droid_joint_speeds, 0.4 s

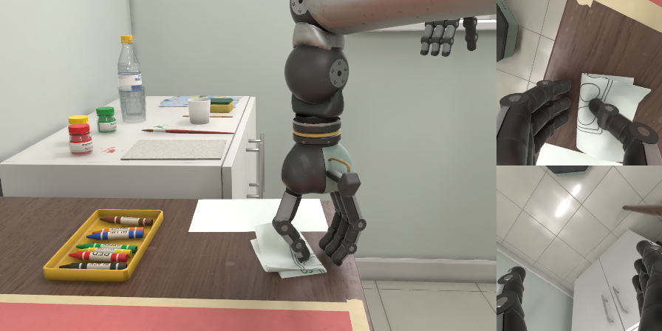R joints 132 -8 -122 69 -72 52 73, 558 51 1006, 0 0 -100, 0 100 0, 126, tips 0 -75 145, 23 74 147, 0 74 147, -23 74 147. L joints 120 80 -128 83 -84 7 -26, 428 607 779, -2 -2 -100, 46 89 -3, 21, tips 0 20 145, 23 -19 147, 0 -19 146, -23 -19 147. Torso joints 586. Camera 13 1084 1088, 73 -62 -29, -65 -76 -1

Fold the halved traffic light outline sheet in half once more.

[0.00, 0.00, 0.00, 0.00, 0.00, 0.00, 0.00, 0.00, 0.000, 0.000, 0.000, 0.000, 0.000, 0.000, 0.000, 0.000, 0.000, 0.000, 0.000, 0.000, 0.00, 0.01, 0.01, 0.03, -0.01, -0.01, 0.02, 0.83, 0.000, 0.000, 0.000, 0.000, 0.000, 0.000, 0.000, 0.000, 0.000, 0.000, 0.000, 0.000, 0.000]
